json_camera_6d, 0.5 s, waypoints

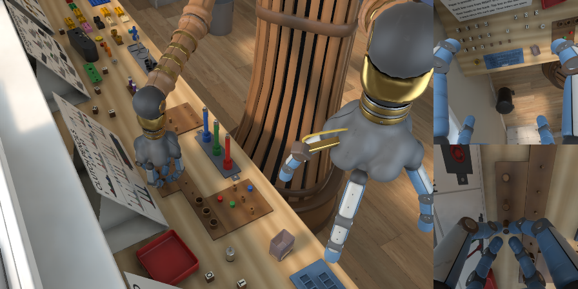R -161 94 1245, 2 69 72, 96 18 -21, 22, tips 0 -21 178, 20 0 178, 0 21 178, -21 0 178. L 214 82 667, 2 70 72, -89 -31 33, 195, tips 0 110 179, 110 0 179, 0 -110 179, -110 0 179. Camera 1020, -2 -70 -72
{"right": {"position": [-0.161, 0.094, 1.245], "rotation": [0.275, -0.696, 0.663, 0.961, 0.184, -0.206], "gripper": 0.022, "thumb": [0.000, -0.021, 0.178], "index": [0.020, 0.000, 0.178], "middle": [0.000, 0.021, 0.178], "ring": [-0.021, 0.000, 0.178]}, "left": {"position": [0.214, 0.082, 0.667], "rotation": [-0.452, 0.648, -0.613, -0.892, -0.312, 0.328], "gripper": 0.195, "thumb": [0.000, 0.110, 0.179], "index": [0.110, 0.000, 0.179], "middle": [0.000, -0.110, 0.179], "ring": [-0.110, 0.000, 0.179]}}

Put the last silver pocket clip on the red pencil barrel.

{"right": {"position": [-0.160, 0.103, 1.254], "rotation": [0.276, -0.694, 0.665, 0.961, 0.185, -0.206], "gripper": 0.024, "thumb": [0.000, -0.021, 0.179], "index": [0.020, 0.000, 0.179], "middle": [0.000, 0.021, 0.179], "ring": [-0.021, 0.000, 0.179]}, "left": {"position": [0.214, 0.082, 0.667], "rotation": [-0.452, 0.647, -0.613, -0.892, -0.312, 0.329], "gripper": 0.195, "thumb": [0.000, 0.110, 0.179], "index": [0.110, 0.000, 0.179], "middle": [0.000, -0.110, 0.179], "ring": [-0.110, 0.000, 0.179]}}
